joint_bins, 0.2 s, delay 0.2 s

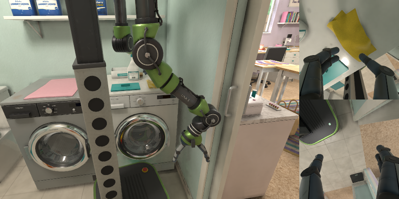R joints 21 -6 57 0 -86 0, 253 -287 731, 7 -3 -100, 94 -34 8, 126, tips 0 -75 146, 12 74 147, -12 74 147. L joints 55 -8 100 37 -104 74, 305 431 952, -1 1 -100, 55 -83 -2, 48, tips 0 33 145, 12 -32 147, -12 -32 147. Torso joints 838. Base. Camera -101 -761 1282, 29 87 -41, 95 -33 -2

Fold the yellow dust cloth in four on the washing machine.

128 128 128 128 128 128 255 128 128 128 128 128 128 128 128 128 121 132 121 119 122 109 97 128 128 128 128 128 128 128 128 128 128 128 128 128
